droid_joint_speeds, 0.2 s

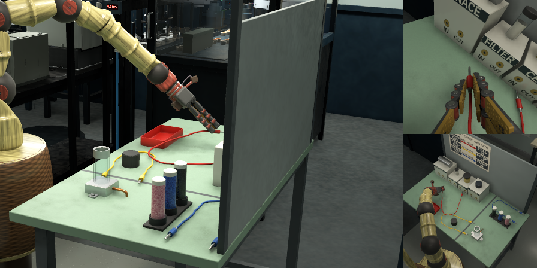R joints -31 1 70 60 -76 25 -109, 727 280 84, 73 -5 -68, 26 -90 34, 13. Torso joints 128. Camera 681 -1843 720, 0 95 -30, 100 1 4

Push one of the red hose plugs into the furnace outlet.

[-0.32, 0.74, -0.36, -0.60, 0.30, 0.80, 0.31, 1.00, 0.000]
